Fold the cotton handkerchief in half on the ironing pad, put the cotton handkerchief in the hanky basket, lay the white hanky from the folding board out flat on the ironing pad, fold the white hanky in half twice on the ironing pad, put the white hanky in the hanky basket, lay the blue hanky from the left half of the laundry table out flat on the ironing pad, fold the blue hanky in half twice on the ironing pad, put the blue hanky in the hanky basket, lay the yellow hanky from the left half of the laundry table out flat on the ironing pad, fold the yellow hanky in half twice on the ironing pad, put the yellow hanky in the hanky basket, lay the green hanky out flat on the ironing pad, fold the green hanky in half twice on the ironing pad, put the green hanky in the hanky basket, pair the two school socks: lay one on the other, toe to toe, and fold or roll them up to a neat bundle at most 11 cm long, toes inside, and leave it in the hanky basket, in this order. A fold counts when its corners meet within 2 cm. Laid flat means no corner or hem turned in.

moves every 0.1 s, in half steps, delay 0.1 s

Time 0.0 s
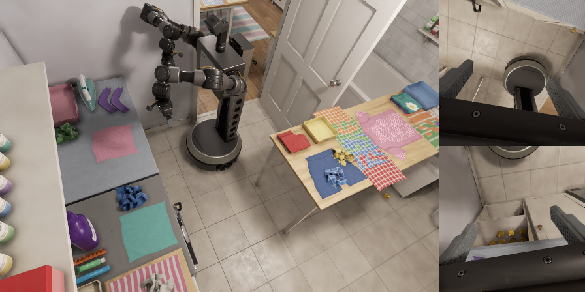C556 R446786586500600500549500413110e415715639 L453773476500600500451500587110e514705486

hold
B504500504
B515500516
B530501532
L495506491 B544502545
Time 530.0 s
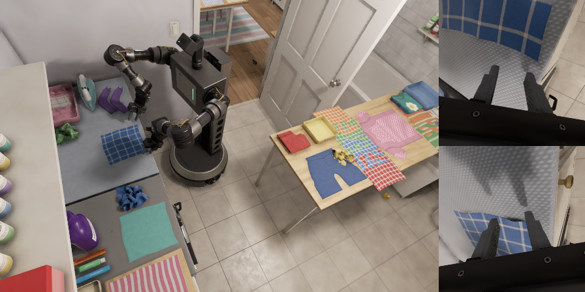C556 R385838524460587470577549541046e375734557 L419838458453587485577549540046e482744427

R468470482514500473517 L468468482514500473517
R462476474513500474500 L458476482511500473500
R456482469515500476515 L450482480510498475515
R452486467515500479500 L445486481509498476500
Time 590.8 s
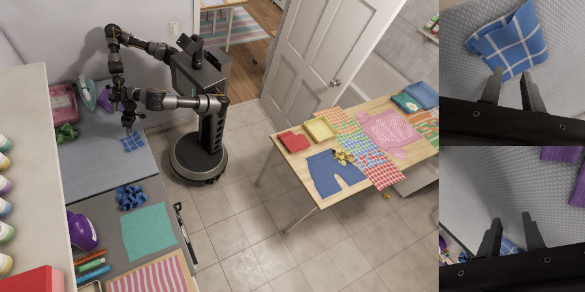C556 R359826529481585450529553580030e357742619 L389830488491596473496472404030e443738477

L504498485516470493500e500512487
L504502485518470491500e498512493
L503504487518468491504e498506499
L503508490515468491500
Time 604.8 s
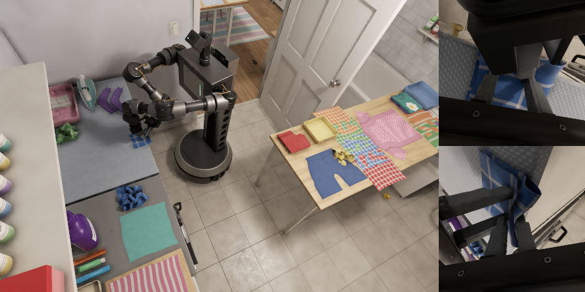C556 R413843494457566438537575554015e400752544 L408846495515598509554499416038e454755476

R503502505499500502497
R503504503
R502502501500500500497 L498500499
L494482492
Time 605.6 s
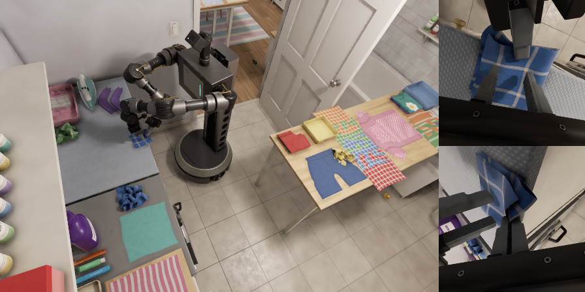C556 R414843496457566438537576554003e401752543 L406839492514598510557500418038e455751476

L511468465507464503500
L509472466507462503500e537480445
L510472469507462503500
L511470470506462502500
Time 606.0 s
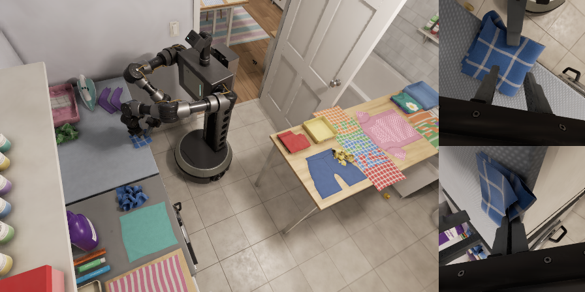C556 R413843495457565438537576554003e401752543 L407832485509598517576505435038e462746466

L512472469506464502500
L511472468507464503500
L509474466507464503500
L510474469507464503500
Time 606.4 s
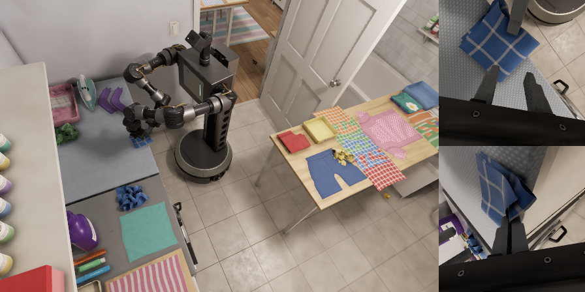C556 R413843496457565438537576554003e401752543 L410826478501597523590509458038e470744455

L511474470506464502500
L513474472506464502500
L514472473507464503500
L519472477507464503500
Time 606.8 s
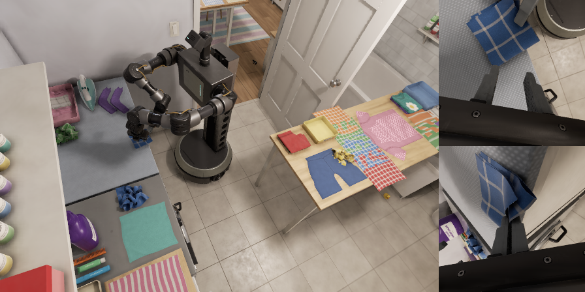C556 R413843496457565438537576554003e401752543 L412821472492596527598512484038e478744446

L525472479506464502500
L529474483506464502500
L533474488507464503500
L536474491507462503500
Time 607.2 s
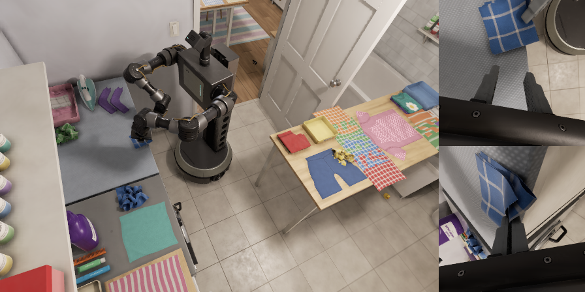C556 R414843495457565438537576554003e401752543 L417815467483594528598515510038e489745437

L539472493509462502500
L541474494509464502500
L541476494506464502500
L541476494506466502500
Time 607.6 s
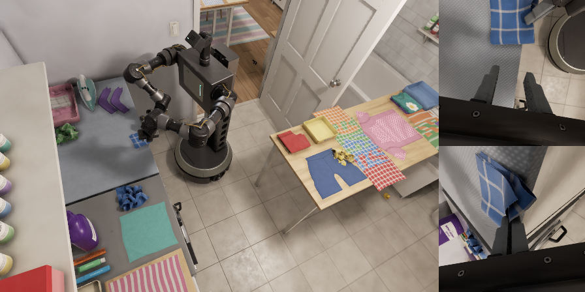C556 R414843495457565438537576554003e401752543 L424810466473592527592516537038e502747430

L542474496507464503500
L542474496507464503500e561492482
L543474494506464502500
L543474494506464502500
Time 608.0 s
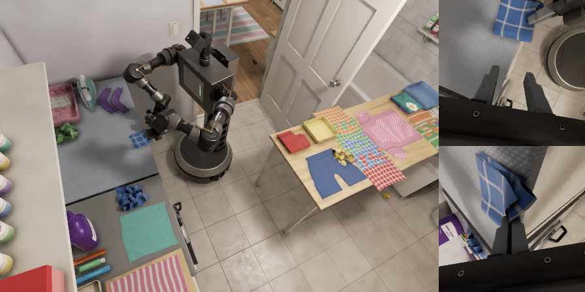C556 R414843495457565438537576554003e401752543 L433805464464590523579516560038e514747425

L545474495509464502500
L543474494509464502500e556480494
L545474493507464503500e554474500
L545474495506464502500e551476500
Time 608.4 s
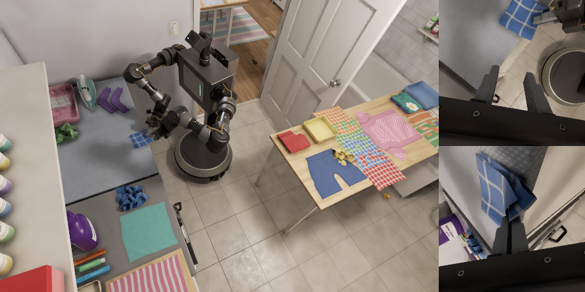C556 R413843495457565438537576554003e401752543 L443798463456589516557513581038e529742423

L542476496506464502500e546482501
L539476496506466502500
L535480495506470502500
L528484494504478501500
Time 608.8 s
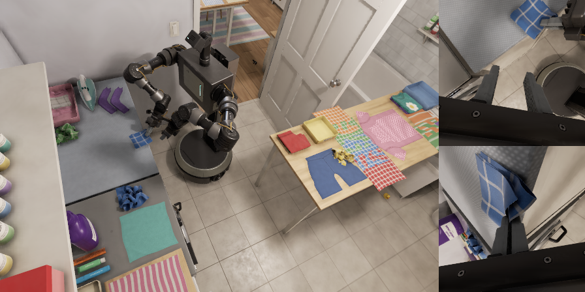C556 R413843496457565438537576554003e401752543 L452793462451587508535511593038e537739423

L518490497503486500500
L508494499
hold
L500500500500500500500
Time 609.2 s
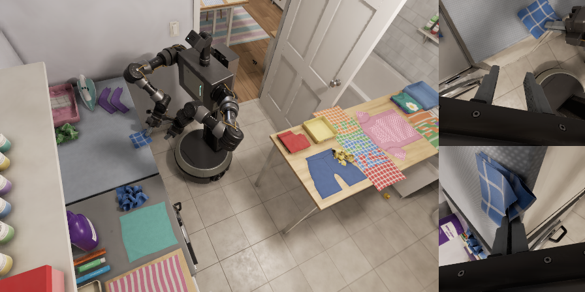C556 R414843495457565438537576554003e401752543 L455792461450587505526509596038e540738424

hold
hold
R496488499508500496500
R491472498515500491500
R487454494517504483500
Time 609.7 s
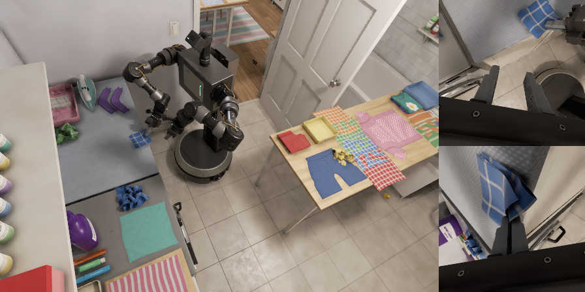C556 R413842495458568440539573556003e400751544 L455792461450587505526509596038e540738424

R482444493516508474500e454440563
R478444492510512469500e454448566
R478450492502516468500
R477456494498518470500
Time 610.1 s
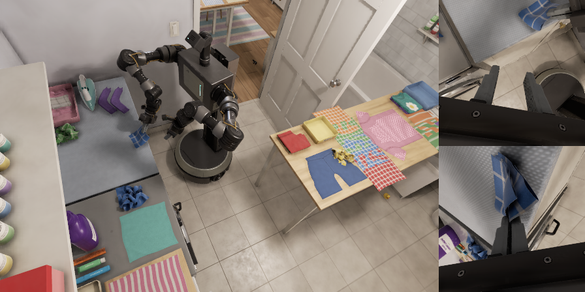C556 R409830494469580449557558558003e389739559 L455791461450587505526509596038e540738423

R477458494498518470500
R475456493497518469500
R473454496497520469500
R467450499497520472500
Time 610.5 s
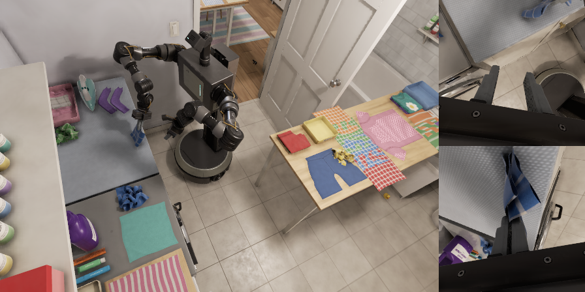C556 R403821493480585451575545548003e382736570 L455792461450587505526509596038e540738423

R461446504499518473500
R456444510498514477500
R452444515498514480500e482478557
R455448515498512483500
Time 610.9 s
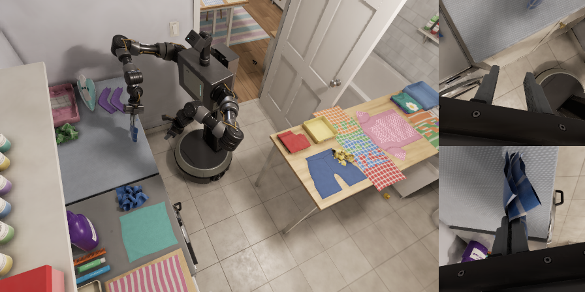C556 R396811494488587451586534539003e378734579 L455792461450587506526509596038e540738423

R460454514500510484500
R471466510499506489500
R479476506501506493500
R487488503
